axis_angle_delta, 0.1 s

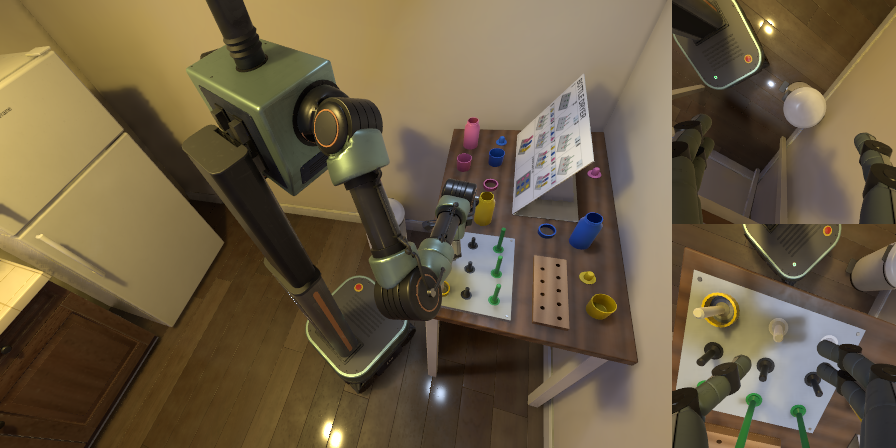R 260 -341 125, 0 5 -100, 65 76 4, 60, tips 0 -39 145, 12 38 147, -12 38 147. L 345 258 153, 0 0 -100, 50 87 0, 126, tips 0 75 145, 12 -74 147, -12 -74 147. Base. Camera -219 -645 994, 28 57 -77, 72 -66 -23

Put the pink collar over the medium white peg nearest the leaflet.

right position: 4.1 1.5 1.1; rotation: -0.59 -0.10 0.80 1.9; gripper: 6.4; thumb: 0.0 -0.2 0.0; index: 0.0 0.1 0.0; middle: 0.0 0.2 0.0
left position: 0.0 0.0 0.0; rotation: -0.76 0.65 -0.01 0.1
base: 0.0 0.0 0.0
